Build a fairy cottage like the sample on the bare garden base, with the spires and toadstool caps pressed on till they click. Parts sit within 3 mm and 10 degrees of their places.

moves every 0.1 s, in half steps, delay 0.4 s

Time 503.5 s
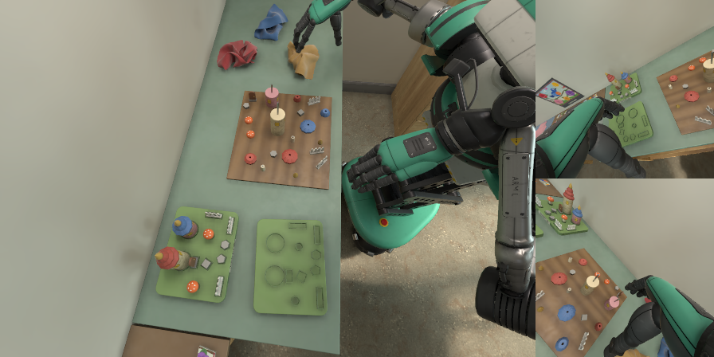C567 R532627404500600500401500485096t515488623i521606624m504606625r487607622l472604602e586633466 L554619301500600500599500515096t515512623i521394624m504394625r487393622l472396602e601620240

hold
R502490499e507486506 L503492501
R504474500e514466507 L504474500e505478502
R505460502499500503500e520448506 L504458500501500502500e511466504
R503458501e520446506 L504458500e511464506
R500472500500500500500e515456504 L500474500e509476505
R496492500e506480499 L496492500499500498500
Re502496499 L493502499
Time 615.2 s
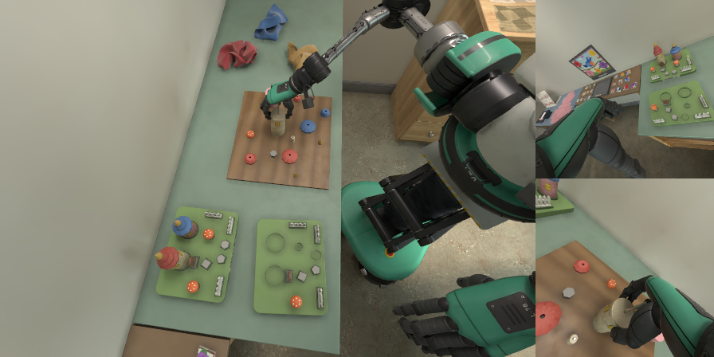C567 R502675380500600500400500508046t515515624i524577626m506576625r490540565l479539558e591621435 L562611241500600500592500540096t515512623i521394624m504394625r487393622l472396602e625613195

R471460419500484500500r500500497l500500498
R468468401500480500500
R471474393500478500500r500501497l500501498
R473480389500478500500
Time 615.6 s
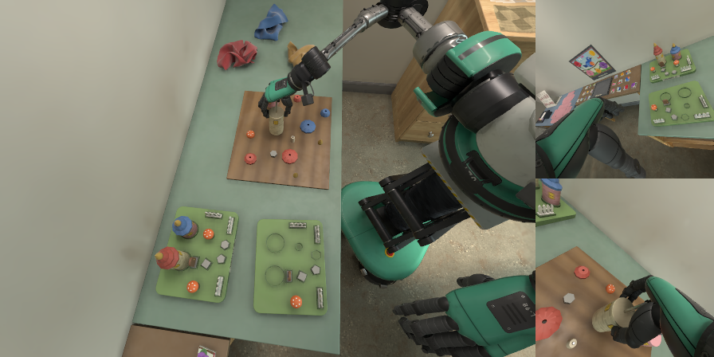C567 R500668376500600500400500505045t515516624i524576626m506576625r490540561l479540555e585619433 L562611241500600500592500540096t515512623i521394624m504394625r487393622l472396602e625613195

R478484390500478500500e425472448
R481486386498478501500r500501499l500501499e427470438
R484486385498478501500e435472437
R489494385500478500500e440478432
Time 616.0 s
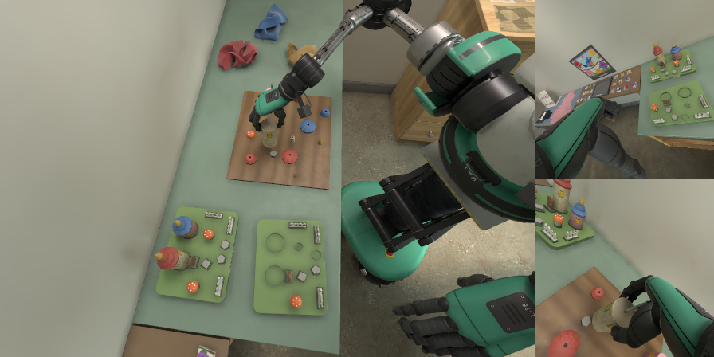C567 R494662355501600500401501490045t515516624i524576626m506576625r490541558l479540553e568615424 L562611241500600500592500540096t515512623i521394624m504394625r487393622l472396602e625613195

R491494384498476501500r499501499l500501499e445480428
R495498384499476503500
R498500385501478502500
R501498382498478501500
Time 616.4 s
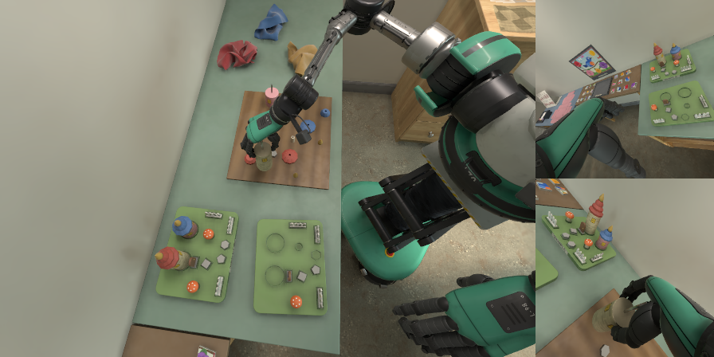C567 R490660331501600500403501474045t515516624i524576626m506576625r490542557l478541551e554609410 L562611241500600500592500540096t515512623i521394624m504394625r487393622l472396602e625612195

R506502384498478501500e465492415
R510502384498478501500e470494412
R511502386500478500500e476498410
R514506387500478500500e481506412
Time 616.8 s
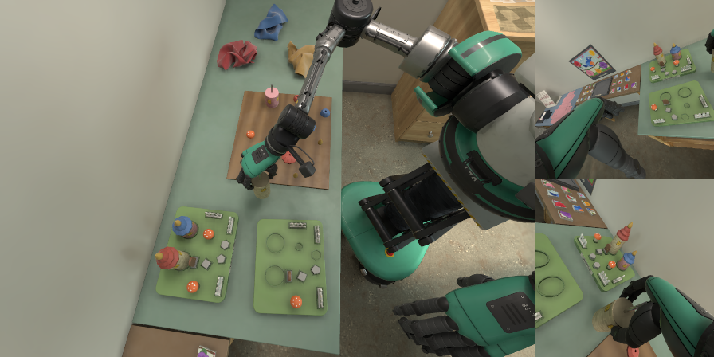C567 R489659307501600501409501459045t515516624i524576626m506576625r490542556l478542551e543607393 L562611241500600500592500540096t515512623i521394624m504394625r487393622l472396602e625613195

R517508388498478501500e488506412
R522512390498478501500e493508409
R526514395499478503500e499510413
R525518408499482503500e503516422
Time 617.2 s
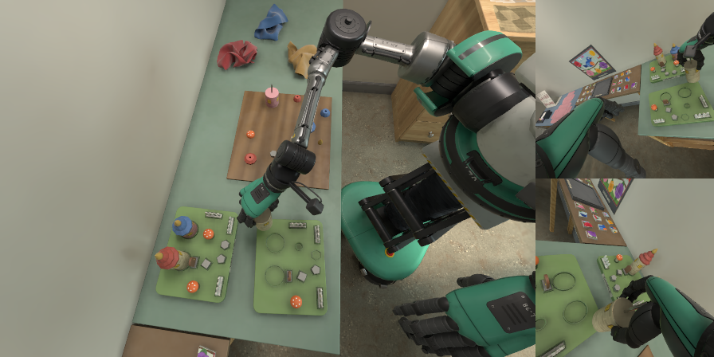C567 R491660282501600501417502444045t515516624i524576626m506576625r490542556l478542551e538606374 L562611241500600500592500540096t515512623i521394624m504394625r487393622l472396602e625613195

R521522428498486501500e505518441
R512520453498490501500
R507520477
R503508492
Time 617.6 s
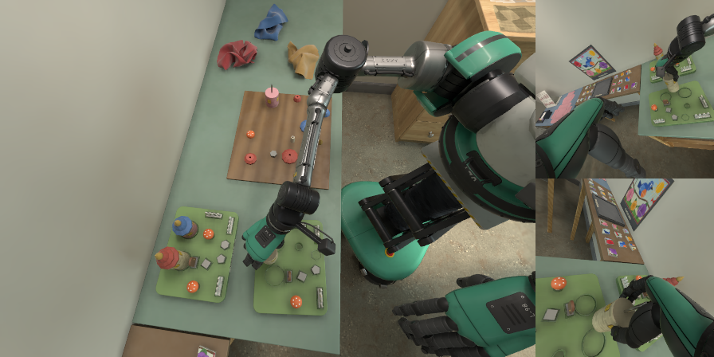C567 R496663259501600501427501432045t515516624i524576626m506576625r490542556l478542551e538608356 L562611241500600500592500540096t515512623i521394624m504394625r487393622l472396602e625613195

hold
hold
hold
R501506502501500502500
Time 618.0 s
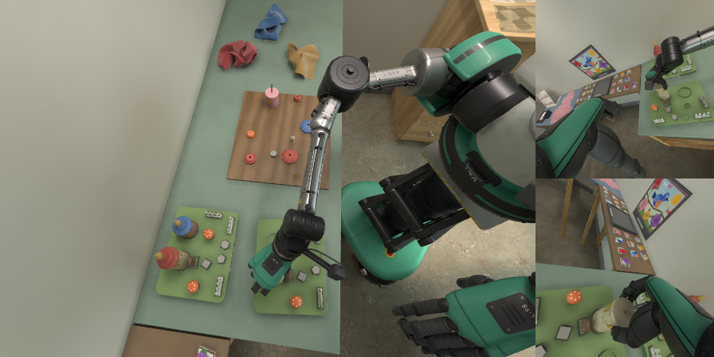C567 R498667250501600501431501428045t515516624i524576626m506576625r490542556l478542551e538611350 L562611241500600500592500540096t515512623i521394624m504394625r487393622l472396602e625613195

R502510504
R503512503501502502500
R503512501
R502514499
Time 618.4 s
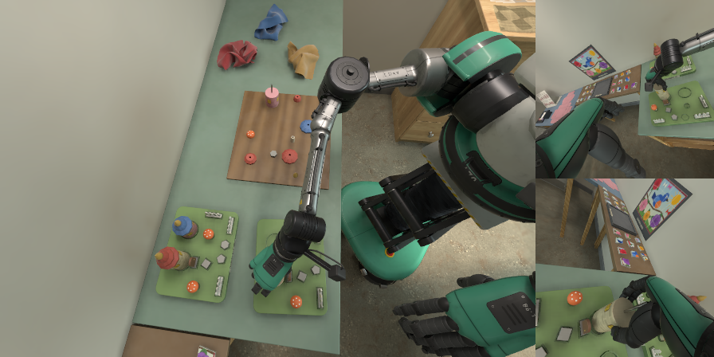C567 R498667250500600500431501428045t515516624i524576626m506576625r490542556l478542551e538611350 L562611241500600500592500540096t515512623i521394624m504394625r487393622l472396602e625613195

R500514500
R500512500
R500508500
R500504500
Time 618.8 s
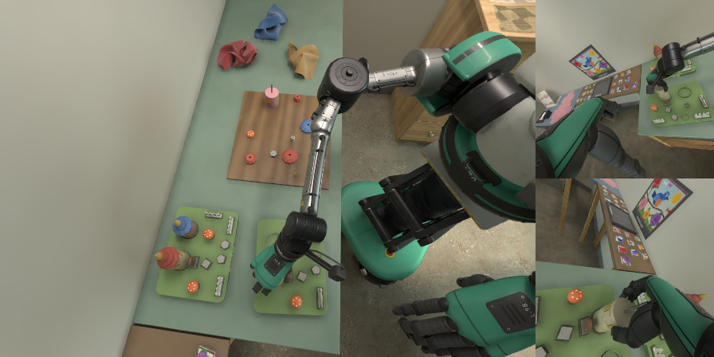C567 R498670251499600501430500428045t515516624i524576626m506576625r490542556l478542551e538612350 L562611241500600500592500540096t515512623i521394624m504394625r487393622l472396602e625613195

hold
hold
hold
Rt501509499i499495499m500495499
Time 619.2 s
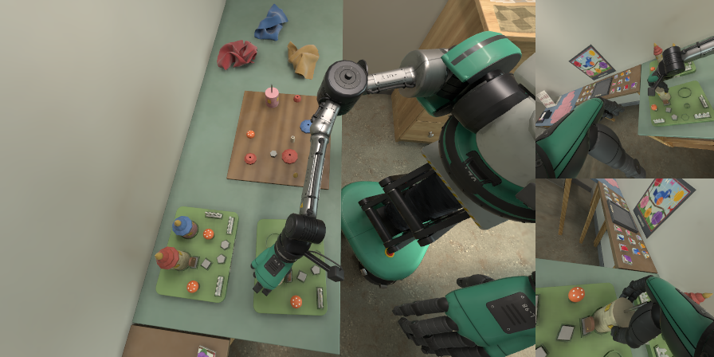C567 R498672251499600501430500428045t515516624i524576626m506576625r490542556l478542551e538613350 L562611241500600500592500540096t515512623i521394624m504394625r487393622l472396602e625613195

Rt500501500i500500501m500499500
Rt500499500i500501500m500501500
Rt500499500i500502500m500502500
Rt500499500i500502500m500502500
Rt500498500i500503500m500503500
Rt500494500i500506500m500506500r500500503l500498503
Rt500496500i500505499r500499504l500499503
Rt500498500r501497504l501498506
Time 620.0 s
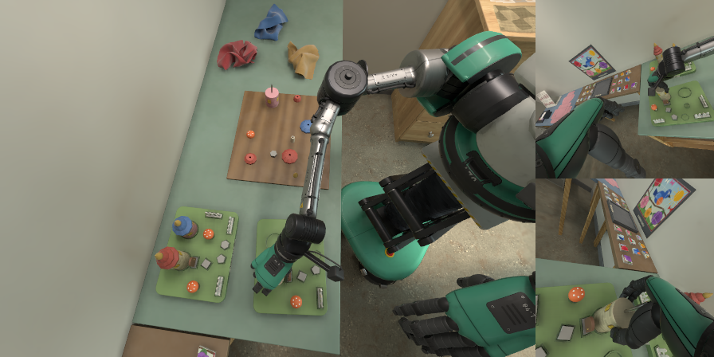C567 R498673251499600501430500428050t515513624i524578626m506578625r490542556l478542551e538613350 L562611241500600500592500540096t515512623i521394624m504394625r487393622l472396602e625613195

Rr500499505l501500503
R500494500t500501500r500499505l500500503
R500484500r500500504l500500502
R501468502
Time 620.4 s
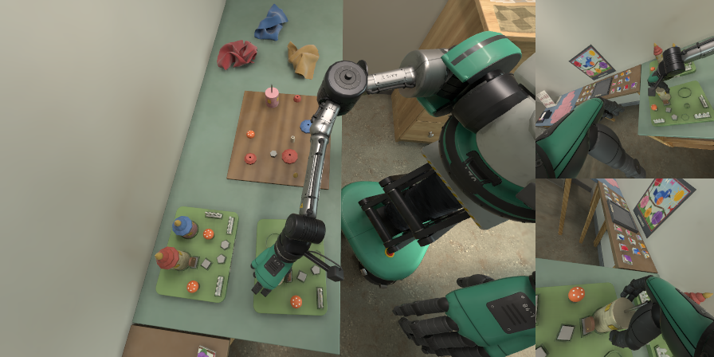C567 R498673251499600501430500428060t515509624i524584625m506583625r490541560l478540554e538613350 L562611241500600500592500540096t515512623i521394624m504394625r487393622l472396602e625613195

R500452504r500500501
R495448524t500498500i500502500m500503500r500500501l501500501e499470522
R487456551500502500500
R481468580500506500500t500498500
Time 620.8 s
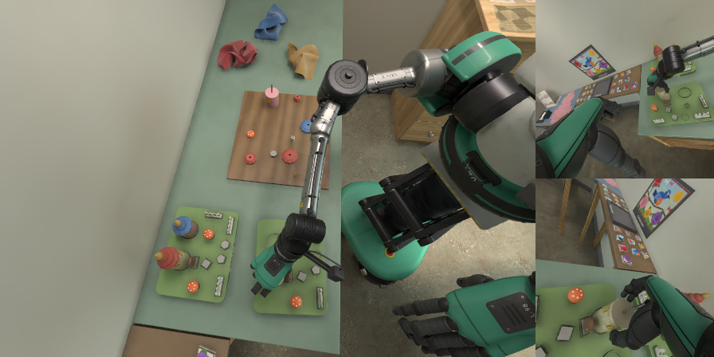C567 R498670251499600501430500428059t515510624i524584625m506584625r490540565l478540558e538612350 L562611241500600500592500540096t515512623i521394624m504394625r487393622l472396602e625613195

R480482598500506500500l500499501
R484492608500506500500e503496601
R490500611500506500500e510496603
R497506613499506498500e516504602
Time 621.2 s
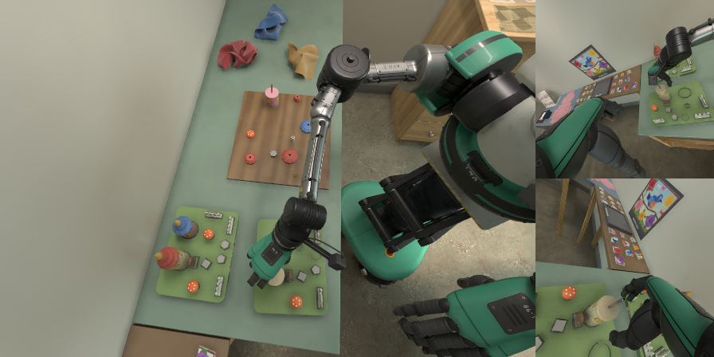C567 R496661260499600501429500430063t515508624i524586625m506586625r490540566l479540559e537607359 L562611241500600500592500540096t515512623i521394624m504394625r487393622l472396602e625613195

R501510613499506498500e525508603
R506518613502506499500e532510597
R511518611502506499500e539508594
R518522610501506497500
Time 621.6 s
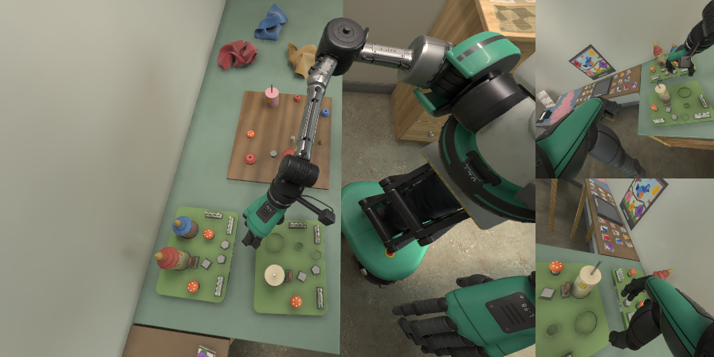C567 R493660283498600500426499433064t515508625i524586625m506586625r490540566l479539560e539607381 L562611241500600500592500540096t515512623i521394624m504394625r487393622l472396602e624613195

R519522608499506498500
R522526606500506500500
R529530605500506500500
R534532603502506499500
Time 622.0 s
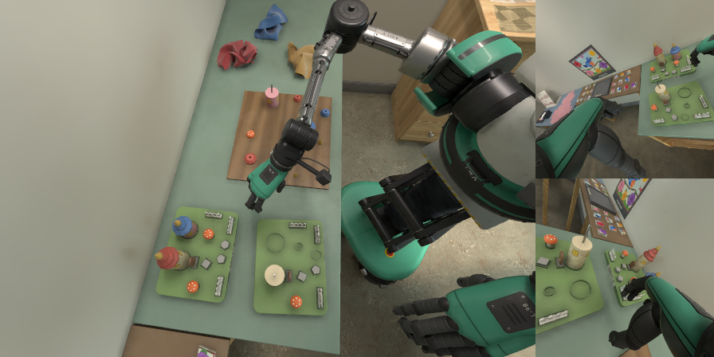C567 R496664306499600500423499436064t515508625i524586625m506586625r490540566l479539560e547609401 L562611241500600500592500540096t515512623i521394624m504394625r487393622l472396602e625613195

R537536600501506497500
R541542593499504498500
R542548586500504500500
R539550575500504500500
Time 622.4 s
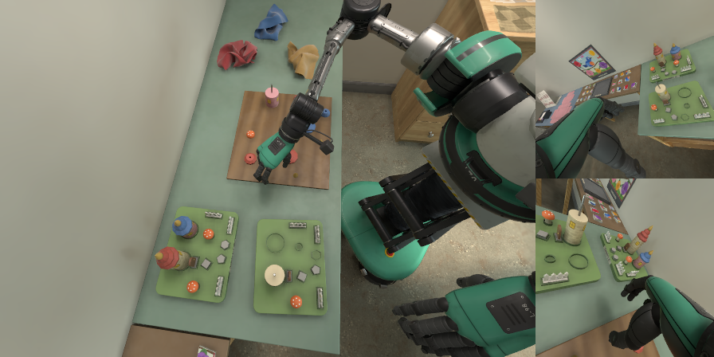C567 R501670328498600499420498440064t515508625i524586625m506586625r490540566l479539560e561614419 L562611241500600500592500540096t515512623i521394624m504394625r487393622l472396602e625613195

R533550555500504500500
R524544535
R512534517
R503520507
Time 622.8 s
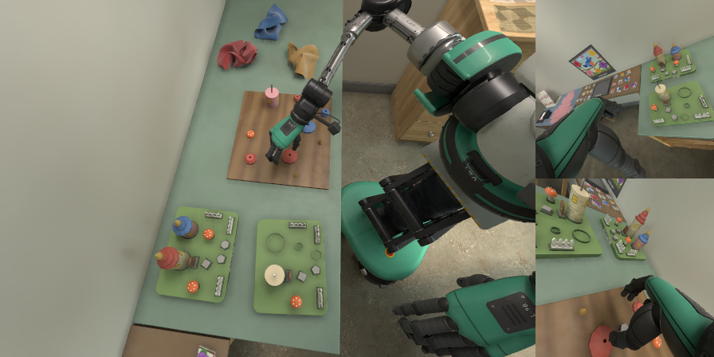C567 R510679346498600499418498443064t515508625i524586625m506586625r490540566l479539560e578618430 L562611241500600500592500540096t515512623i521394624m504394625r487393622l472396602e625613195

R501508502
hold
hold
hold
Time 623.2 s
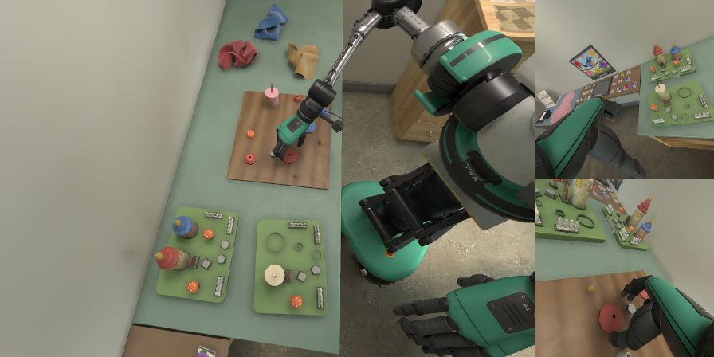C567 R513687351498600499418498443064t515508625i524586625m506586625r490540566l479539560e583618432 L562611241500600500592500540096t515512623i521394624m504394625r487393622l472396602e625613195

R500508500
R500516500
R500528500
R500534500
R500532500
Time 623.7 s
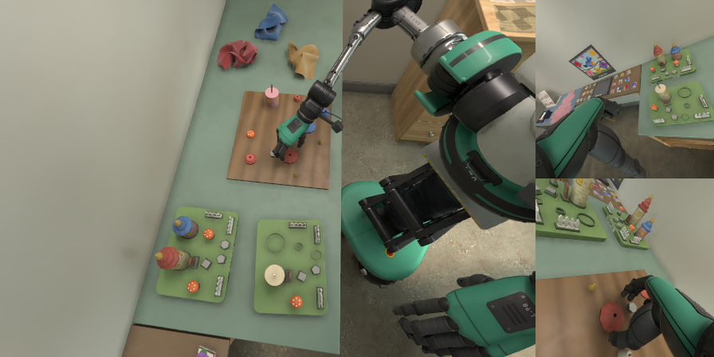C567 R513688351498600499418498443064t515508625i524586625m506586625r490540566l479539560e583618432 L562611241500600500592500540096t515512623i521394624m504394625r487393622l472396602e625613195

R500524500t500503500i500496500m500497500
R500514500t500505500i500494500m500495500
R500506500500502500500m500495500
Rt500505500i500495500m500495500
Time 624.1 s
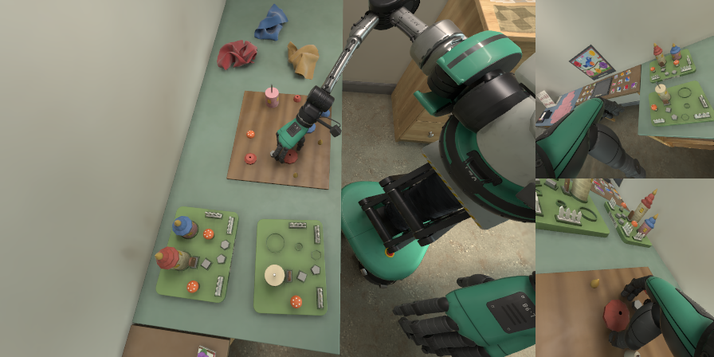C567 R513694351498600499418498443064t515508625i524586625m506586625r490540566l479539560e581619431 L562611241500600500592500540096t515512623i521394624m504394625r487393622l472396602e625613195

R500504500500500500500i500495500m500495500
Ri499500500m500495500
Rt501502500i499500500m500499500
Rt501506500i499498500m500499499r500500499l500500499
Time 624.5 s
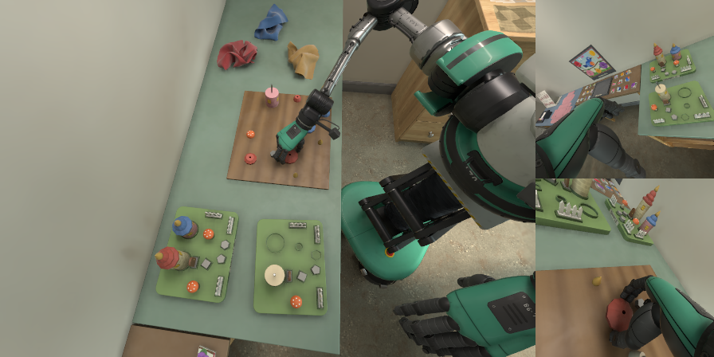C567 R513695351499600499417498444057t514509624i524580625m506581625r490540566l479539560e580619431 L562611241500600500592500540096t515512623i521394624m504394625r487393622l472396602e625613195

Rt501510500i500495500m500497499r500500497l501500497
Ri500496500
Rt501511500i500496500r500500497l501501497
R500502500m500496500r500500497l501500497
R500494500r500500497l500500498
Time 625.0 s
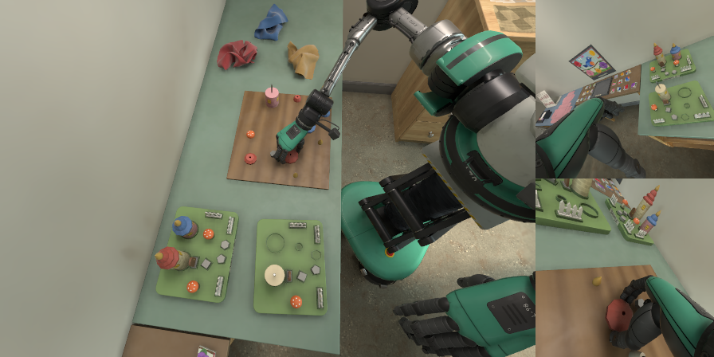C567 R513695351499600500417499444055t514509624i523578625m506579625r490540565l479539558e580619431 L562611241500600500592500540096t515512623i521394624m504394625r487393622l472396602e625613195

R499480498500500500500i500496499r500500497l500500498
R498460495
R498444490t501510499i499495499r500501497l500501498
R496428476500498500500
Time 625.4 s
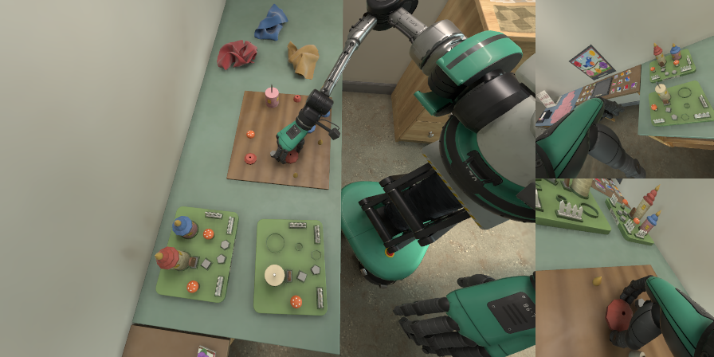C567 R513695351499600500417499444054t514510625i524578626m506578626r490540561l479539555e580619431 L562611241500600500592500540096t515512623i521394624m504394625r487393622l472396602e625613195

R494418457500496500500
R490418437500492500500m500495499r499501499l500501499
R487426421500492500500
R485434411500492500500e423482453
